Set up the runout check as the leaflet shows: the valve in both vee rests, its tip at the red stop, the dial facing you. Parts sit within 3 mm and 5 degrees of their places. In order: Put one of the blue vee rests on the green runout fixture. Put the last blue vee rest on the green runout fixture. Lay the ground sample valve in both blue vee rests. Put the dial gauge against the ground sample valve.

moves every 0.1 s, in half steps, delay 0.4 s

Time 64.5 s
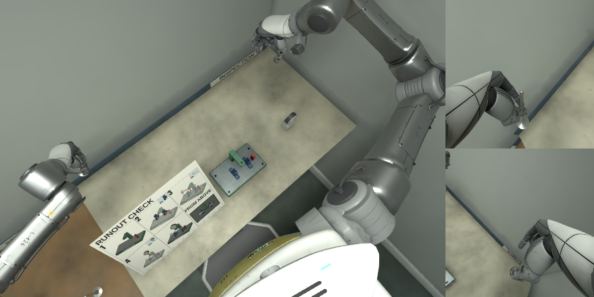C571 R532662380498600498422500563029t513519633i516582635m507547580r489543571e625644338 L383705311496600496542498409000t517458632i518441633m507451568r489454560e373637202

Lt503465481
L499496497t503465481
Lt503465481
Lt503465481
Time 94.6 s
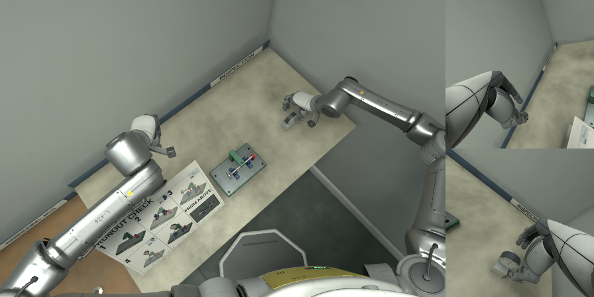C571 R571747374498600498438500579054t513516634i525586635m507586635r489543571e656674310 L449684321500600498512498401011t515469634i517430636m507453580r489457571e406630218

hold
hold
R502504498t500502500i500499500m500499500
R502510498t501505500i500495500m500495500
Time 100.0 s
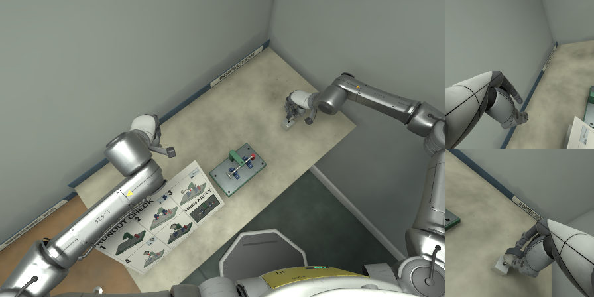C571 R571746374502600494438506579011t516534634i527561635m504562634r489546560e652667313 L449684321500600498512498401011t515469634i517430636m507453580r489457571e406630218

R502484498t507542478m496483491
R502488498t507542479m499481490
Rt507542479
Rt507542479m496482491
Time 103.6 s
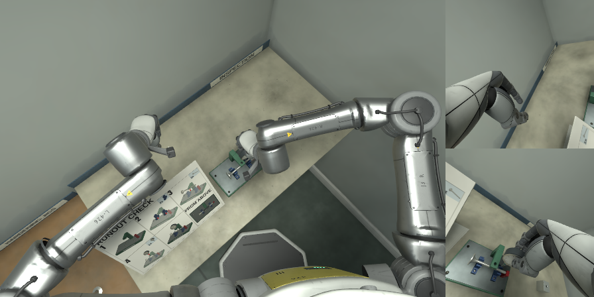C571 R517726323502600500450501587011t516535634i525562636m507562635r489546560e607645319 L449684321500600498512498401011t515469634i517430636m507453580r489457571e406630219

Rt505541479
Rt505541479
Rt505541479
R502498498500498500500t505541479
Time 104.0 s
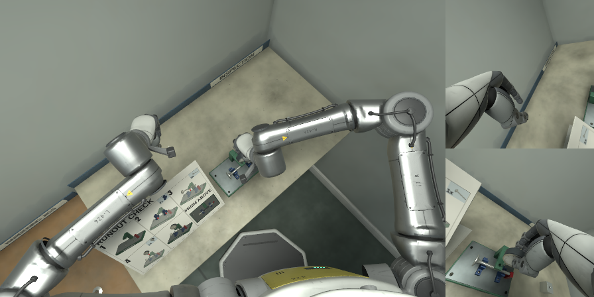C571 R516727322501600500450500587011t516535634i525562636m507562635r489546560e606645320 L449684321500600498512498401011t515469634i517430636m507453580r489457571e406630219

R502498498500496502500t505541479
R502500498500492504500t505541479
R502500498500488504500t505541479i496477489
R502500498500486504500t505541479
R502500498500488504500t505541479
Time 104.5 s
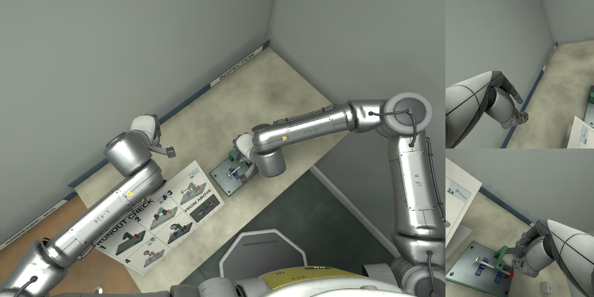C571 R516727322501600500449500586011t516535634i525562636m507562635r489546560e607646320 L449684321500600498512498401011t515469634i517430636m507453580r489457571e406630219

Rt504541479
R504500498500498502500t504541479
Rt504541479
Rt504541479
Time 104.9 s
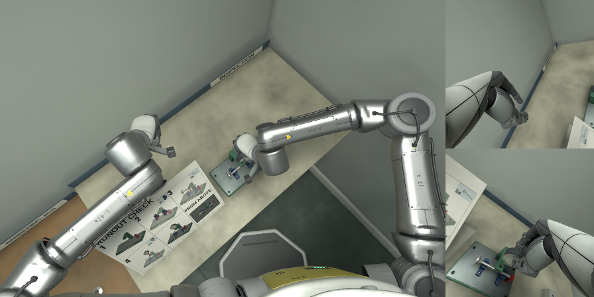C571 R516728323498600501441498581011t516535634i525562636m507562635r489546560e610647320 L449684321500600498512498401011t515469634i517430636m507453580r489457571e406630219

R502496498t504541479
Rt504541479
Rt504541479
R502500498t504541479
R502502496t504541479
R502504496t504541479
R502506498500498500500t504541479
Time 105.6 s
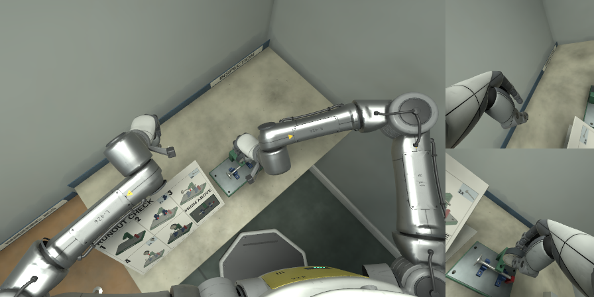C571 R516728323497600500441498581011t516535634i525562636m507562635r489546560e610647320 L449684321500600498512498401011t515469634i517430636m507453580r489457571e406630218

R502510498t504541479
R502510498t504541479
R502510498t504541479
R504510498t504541479
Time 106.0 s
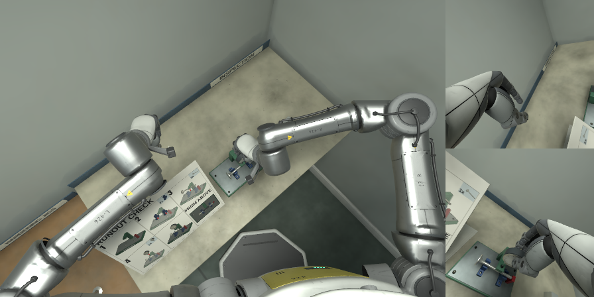C571 R516730323497600500440498580011t516535634i525562636m507562635r489546560e610648320 L449684321500600498512498401011t515469634i517430636m507453580r489457571e406630219

R504510498t504541479
R504510496t503541479
R502510496t503541479
R502510498t503541479e492504501
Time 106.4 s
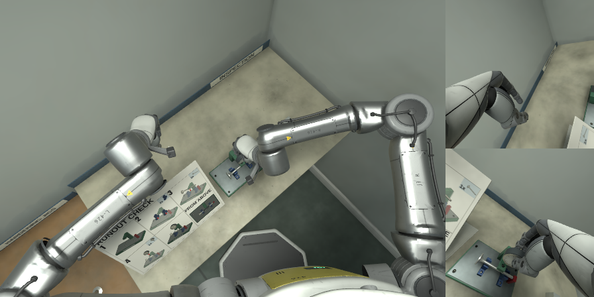C571 R516732323497600500440498580011t516535634i525562636m507562635r489546560e610650321 L449684321500600498512498401011t515469634i517430636m507453580r489457571e406630219

R502510498t503541479
R502510498t503541479
R502508500t503541479
R502504500t503541479
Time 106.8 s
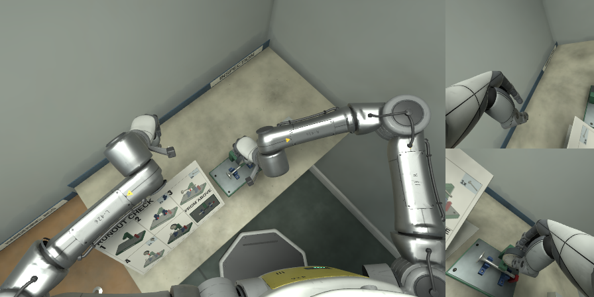C571 R516735322497600500440498580011t516535634i525562636m507562635r489546560e609651321 L449684321500600498512498401011t515469634i517430636m507453580r489457571e406629219

R502502498t503541479
Rt503541479
Rt503541479i496478489
Rt503541479
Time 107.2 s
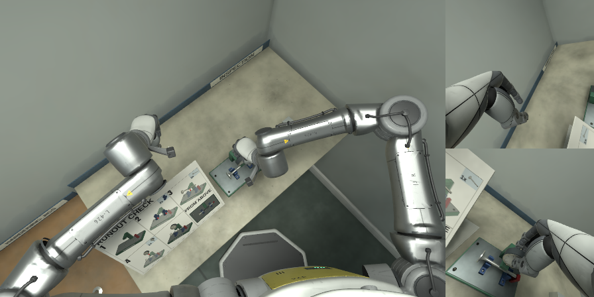C571 R516737323497600500440498580011t516535634i525562636m507562635r489546560e609653321 L449684321500600498512498401011t515469634i517430636m507453580r489457571e406629219

Rt503541480
Rt503541479i490481490
Rt503542479i489482491
Rt502536484i490485493m498486493
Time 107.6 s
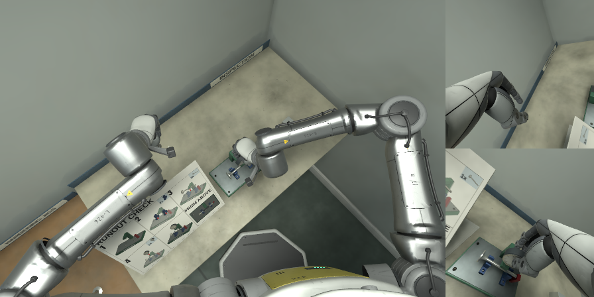C571 R516737323498600500440498580011t516534634i531560635m507563635r489546560e609653321 L449684321500600498512498401011t515469634i517430636m507453580r489457571e406629219

R502500498t501528489i494486494m499489495
R504502498t500521493i503488496m500493497
R504502498t499517495i500490497m500494498
R504502498t498515495i498492497m500495498
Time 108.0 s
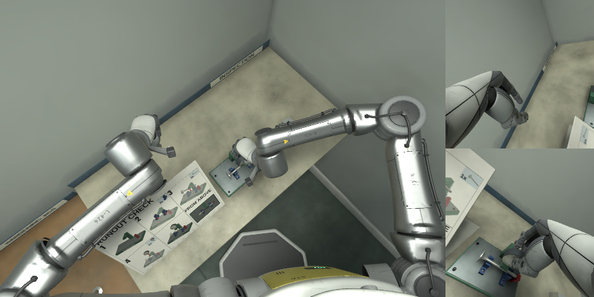C571 R516737323497600500440498580012t516534633i520562635m507562635r489546560e608653321 L449684321500600498512498401011t515469634i517430636m507453580r489457571e406629218

R504502496t498514496i499493498m500496498
Rt498512497i499494498
Rt498511497m499497498
Rt498511497i499495498m499497499
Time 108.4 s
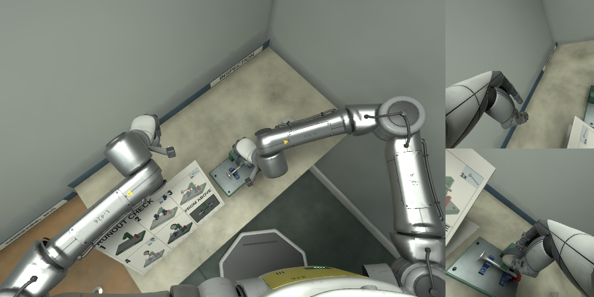C571 R516738323497600500440498580013t516533634i525562635m507563635r489546560e609653321 L449684321500600498512498401011t515469634i517430636m507453580r489457571e406629219

Rt498510497
Rt498510497m500497499
Rt498509498
Rt498509498i499496499
Rt498509498
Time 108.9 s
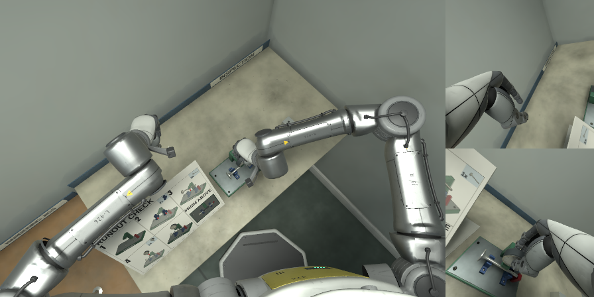C571 R516738322497600500440498580014t516533634i526562635m507564635r489546560e609654321 L449684321500600498512498401011t515469634i517430636m507453580r489457571e406629219

Rt498510497
Rt498509497
Rt498509497
Rt498509498
R502498498500504500500t498509498
R502498498500506500500t498509498
R502498498502508500500t498509498
R504498498502508500500t498509497
R504498496500506500500t498509497
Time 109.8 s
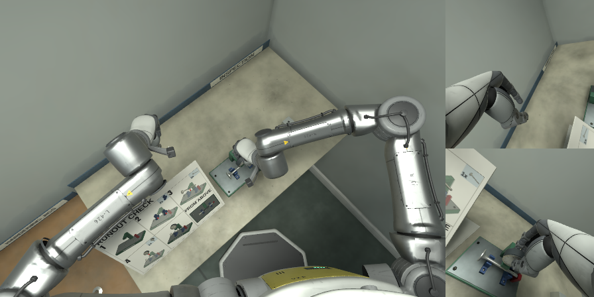C571 R516738322497600500442498581014t516533634i525562636m507564635r489546560e608654321 L449684321500600498512498401011t515469634i517430636m507453580r489457571e406629219

Rt498509497
R502498498t498509498
Rt498509498
Rt498509498
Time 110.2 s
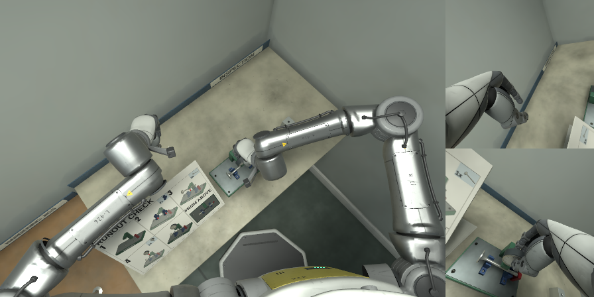C571 R516738322497600501445498584014t516533634i525562636m507564635r489546560e607654321 L449684321500600498512498401011t515469634i517430636m507453580r489457571e406629219

Rt498509498
R502500498t499505499i500498500m500499500
Rt500500499i500499500m500499500
Rt500499500i500501500m500501500
hold
Rt500499500i500502500m500502500
hold
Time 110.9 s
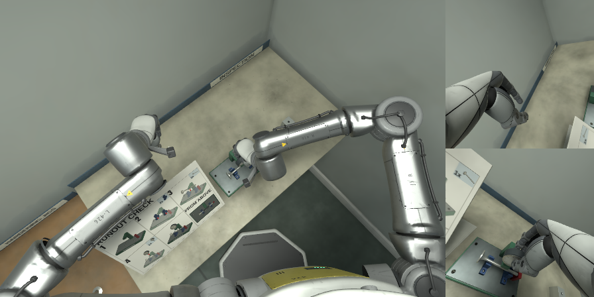C571 R516738322498600501445498584015t516532634i526563636m508564636r489546560e607654321 L449684321500600498512498401011t515469634i517430636m507453580r489457571e406629219

Rt499495500i500505500m500505500r500500501
Rt499493500i500511500m500509500r500498505
Rt498491500i500513500m500512500r500497507
Rt498490500i500513500m499512500r500497507
Rt498489500i500512500m499511500r500499506
Rt498489500i500511500m499511500r500500504
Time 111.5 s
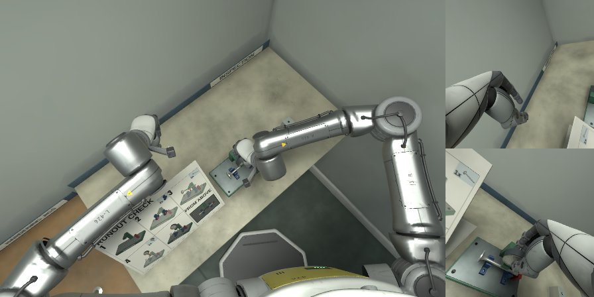C571 R516739322498600501445498584023t515528634i526567636m508568635r489546560e607654321 L449684321500600498512498401011t515469634i517430636m507453580r489457571e406629219

Rt499494500m500507500
Rt500498500r500500501
Rt500501500r500500501
hold
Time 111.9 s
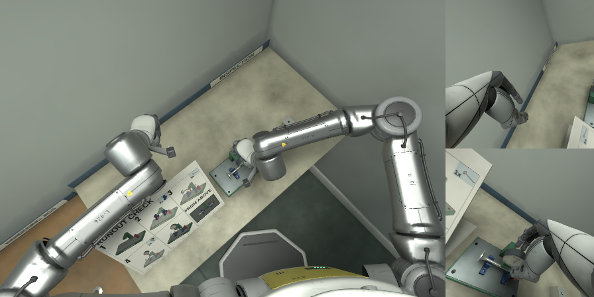C571 R516739322498600501445498584055t513514634i526585636m507585636r489543570e607654321 L449684321500600498512498401011t515469634i517430636m507453580r489457571e406629219

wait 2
R504484498t500497500i500504500m500504500
R504466498t499493500i500507500m500508500
R502448498t498490500i500510500m500510500
R504436496t498489500i500511500m500511500
